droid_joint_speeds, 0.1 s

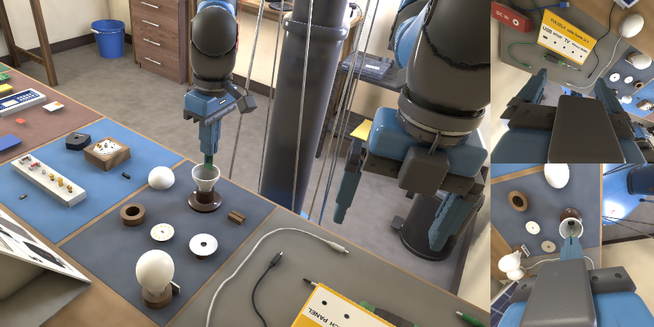R joints -20 -6 111 0 -104 127, 376 -110 147, 1 0 -100, -96 29 -1, 2. L joints -3 32 82 0 -115 3, 609 192 282, 0 0 -100, 0 -100 0, 94. Torso joints 830. Base. Camera 949 105 570, -78 -19 -60, -30 95 9

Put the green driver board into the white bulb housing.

[0.05, -0.04, -0.28, 0.00, 0.32, -0.04, 1.00, -0.01, 0.00, 0.01, 0.00, -0.01, 0.00, 0.00, 0.000, 0.000, 0.000, 0.00]
